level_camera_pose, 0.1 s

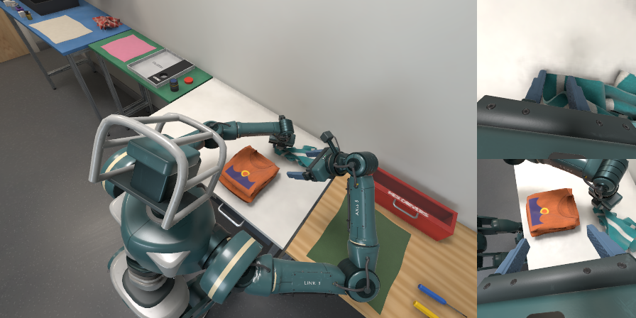R 264 619 462, -46 74 49, 66 -8 74, 100. L 281 870 751, 13 93 34, 97 -5 -23, 36. Base. Camera 1690, 7 80 60, 100 -9 0
R566655366454574549566492574100 L570718438513593534597495477036 B500500500

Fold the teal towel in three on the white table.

hold
